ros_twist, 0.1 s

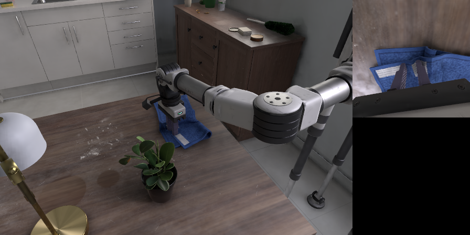R 711 -281 771, -1 0 -100, 22 -98 0, 23. Camera 914 356 1321, -26 -76 -60, -94 35 -3

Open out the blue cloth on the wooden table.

twist: {linear: {x: 0.000, y: 0.000, z: 0.000}, angular: {x: 0.00, y: 0.00, z: 0.00}}
gripper: {position: 0.013}
